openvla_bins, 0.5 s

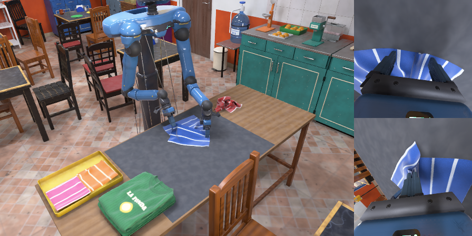R -26 48 1881, 34 93 12, -49 7 87, 3. L 210 101 1929, 4 83 56, 8 55 -83, 86. Base. Camera 1981, -3 -83 -56

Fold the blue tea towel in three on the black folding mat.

128 128 128 128 128 128 5 128 122 123 128 128 128 249 128 128 128
